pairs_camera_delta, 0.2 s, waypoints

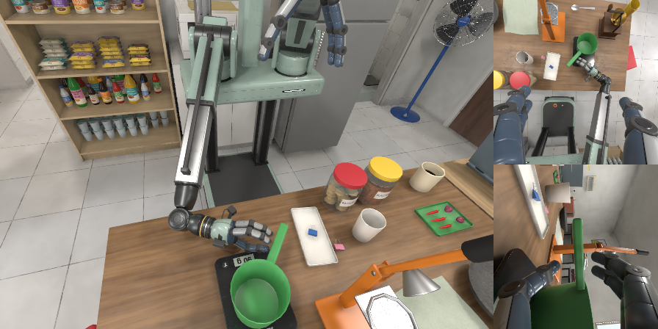R 49 209 638, 96 20 -18, 2 -73 -69, 46, tips 0 -32 145, 12 31 146, -12 31 146. L 101 -200 436, -11 85 52, -95 7 -31, 126, tips 0 75 145, 12 -74 147, -12 -74 147. Camera 691, 7 -71 -70

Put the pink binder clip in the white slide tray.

R: position x=-41 y=-16 z=+1 rotation rx=+0.0 ry=-0.1 rz=-0.1 grip=+1 thumb thumb_x=+0 thumb_y=+0 thumb_z=+0 index index_x=+0 index_y=+0 index_z=+0 middle middle_x=+0 middle_y=+0 middle_z=+0 | L: position x=+0 y=+0 z=+0
